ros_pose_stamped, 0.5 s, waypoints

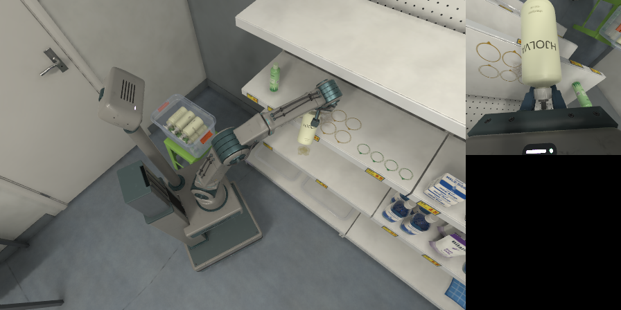R 589 16 1072, 24 39 -89, -78 62 7, 28. Base. Camera 83 -445 1890, 13 45 -88, 90 -43 -9
pose: {position: {x: 0.5890, y: 0.0158, z: 1.0719}, orientation: {x: -0.416, y: 0.878, z: 0.131, w: 0.196}}
gripper: {position: 0.0280}
base: {forward: 0.0000, left: 0.0000, turn_left: 0.000}

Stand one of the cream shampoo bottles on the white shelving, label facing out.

pose: {position: {x: 0.6830, y: -0.0411, z: 1.0819}, orientation: {x: -0.278, y: 0.889, z: 0.100, w: 0.350}}
gripper: {position: 0.0009}
base: {forward: 0.0002, left: 0.0000, turn_left: -0.001}
